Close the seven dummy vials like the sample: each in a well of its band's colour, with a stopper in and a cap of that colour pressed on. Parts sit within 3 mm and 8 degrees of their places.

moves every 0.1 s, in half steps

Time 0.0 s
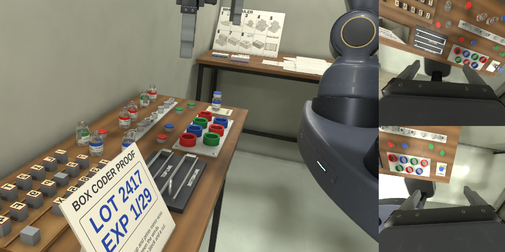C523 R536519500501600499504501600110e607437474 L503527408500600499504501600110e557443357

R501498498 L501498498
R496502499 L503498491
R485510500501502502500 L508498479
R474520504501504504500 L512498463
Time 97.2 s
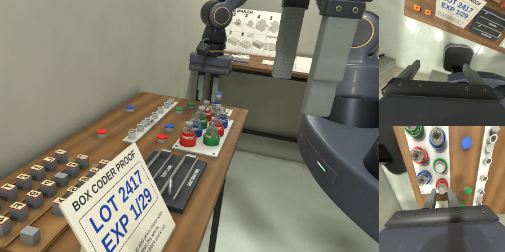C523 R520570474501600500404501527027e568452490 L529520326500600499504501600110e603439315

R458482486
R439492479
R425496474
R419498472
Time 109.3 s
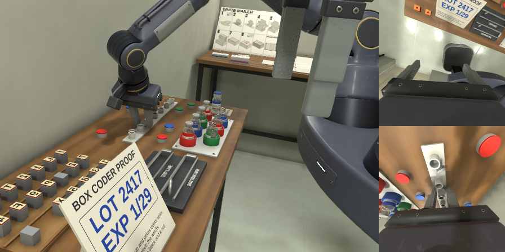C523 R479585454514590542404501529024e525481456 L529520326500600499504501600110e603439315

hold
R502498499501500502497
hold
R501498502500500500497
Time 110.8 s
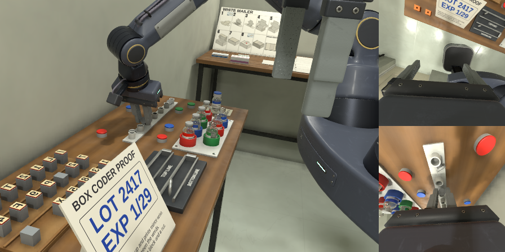C523 R479581453514589542404501529018e526479456 L529520326500600499504501600110e603439315

R500456492
R500450492
R504444493496500501500
R514444492492500502500
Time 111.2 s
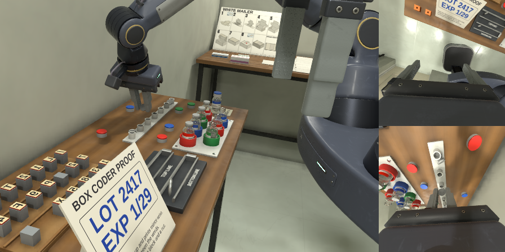C523 R478571451514590541404501529018e529473457 L529520326500600499504501600110e603439315

R532466495483500505500
R548486498473500508500
R557496504469500509500
R561496502467500510500
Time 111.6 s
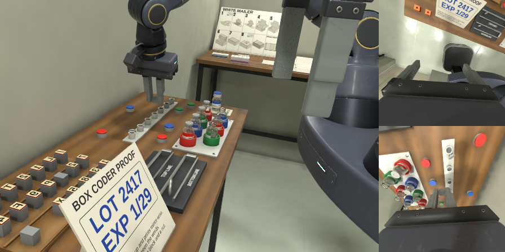C523 R487566451508596526404500529018e538463466 L529520326501600499504501600110e603439315

R561498500467500510500
R560500499467500510500
R558500499467500510500
R559500501469500509500
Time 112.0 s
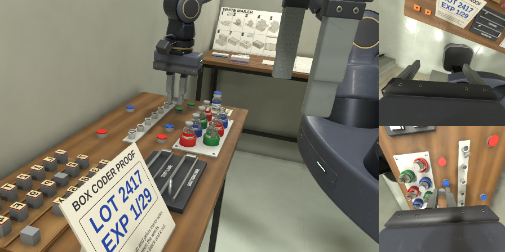C523 R500566450500600502404500529018e551456479 L529520326500600499504501600110e603439315

R558498499469500507500
R556498498469500507500
R552500499471500509500
R550500500473500508500
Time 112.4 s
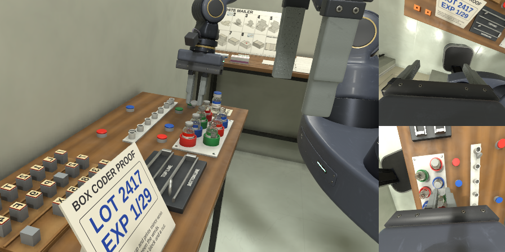C523 R512566450494598480404500529018e564453489 L529520326500600499504501600110e603439315

R546498501475500508500
R542496502477500507500
R539496499479500506500
R535498498483500505500e536512537
